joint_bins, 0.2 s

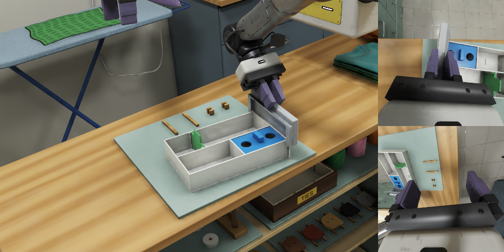R joints 112 28 -100 81 -72 84 51, 607 -123 295, 12 12 -99, 1 -99 -12, 94. L joints 113 19 -130 123 90 -103 -3, 408 208 124, 11 77 -63, 99 -15 0, 15. Torso joints 331. Base. Camera 1010 905 640, -40 -75 -53, -84 53 -11

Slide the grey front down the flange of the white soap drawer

128 128 128 128 128 128 128 255 126 127 127 127 127 129 129 0 128 128 128 128
